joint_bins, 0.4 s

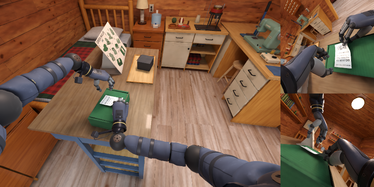R joints 28 9 -69 87 115 75 -84, 585 6 96, 83 -8 -55, 53 -15 83, 0, tips 15 40 124, 22 50 125, 4 51 125, -13 47 122, -28 49 109. L joints 84 15 -96 41 126 -61 -73, 679 64 132, 7 0 -100, -6 100 0, 40, tips 15 -19 124, 21 -74 125, 4 -75 125, -12 -75 122, -28 -77 109. Torso joints 760. Base. Head -12 46. Camera 129 -17 633, 68 -15 -72, -22 -98 0

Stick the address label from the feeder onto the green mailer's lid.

128 128 127 128 128 129 128 0 128 128 128 128 128 128 128 128 128 128 128 128 128 128 128 128 128 128 128 128 128 128 107 128 128 128 128 128 128 128 128 128 128 128 128 128 128 128 128 128 128 128 128 128
